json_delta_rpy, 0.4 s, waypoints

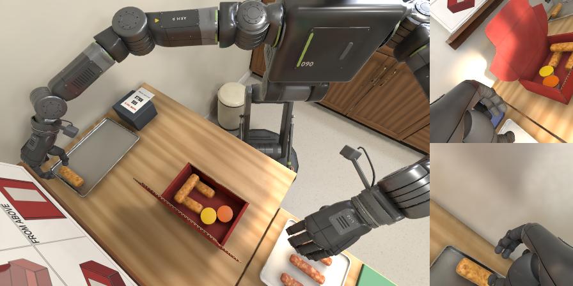R 358 -826 953, 12 -8 -99, 83 -54 14, 33, tips 15 22 124, 24 71 125, 6 71 125, -10 40 66, -21 39 60. L 534 -121 1035, 7 -16 -98, -42 89 -17, 32, tips 15 -23 124, 21 -70 125, 4 -71 125, -12 -71 122, -28 -73 110. Base. Camera 581 -317 1539, -48 -1 -88, -1 100 -1

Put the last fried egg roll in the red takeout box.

{"right": {"position": {"x": -3.9, "y": 0.9, "z": -49.4}, "rotation": {"roll": -3.9, "pitch": -5.9, "yaw": 0.4}, "grip": 0.48, "thumb": {"thumb_x": 0.0, "thumb_y": -6.0, "thumb_z": 0.0}, "index": {"index_x": 0.0, "index_y": 6.0, "index_z": 0.0}, "middle": {"middle_x": 0.0, "middle_y": 7.0, "middle_z": 0.0}, "ring": {"ring_x": 0.0, "ring_y": 0.0, "ring_z": -0.3}, "little": {"little_x": 0.2, "little_y": -0.1, "little_z": 0.0}}, "left": {"position": {"x": -0.3, "y": -0.1, "z": 0.2}, "thumb": {"thumb_x": 0.1, "thumb_y": -0.1, "thumb_z": 0.0}, "index": {"index_x": 0.0, "index_y": -0.1, "index_z": 0.0}, "middle": {"middle_x": 0.0, "middle_y": 0.4, "middle_z": 0.0}, "ring": {"ring_x": 0.0, "ring_y": -0.1, "ring_z": 0.0}, "little": {"little_x": -0.1, "little_y": -0.1, "little_z": 0.0}}}
